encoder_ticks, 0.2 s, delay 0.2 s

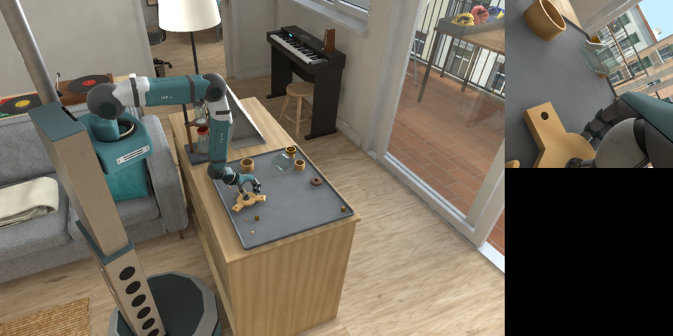R joints 20 87 102 -57 -23, 496 -162 34, 11 -29 -95, 99 -4 13, 20, tips 15 27 124, 21 63 125, 4 63 125. Torso joints 914. Base. Camera -251 -1056 1094, 51 60 -62, 74 -67 -4
2281,3039,3213,1405,1787,20,15,27,124,21,63,125,4,63,125,914,0,0,2048

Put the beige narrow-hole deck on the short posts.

2281,3004,3249,1403,1787,6,17,50,116,21,49,120,4,55,122,914,0,0,2048
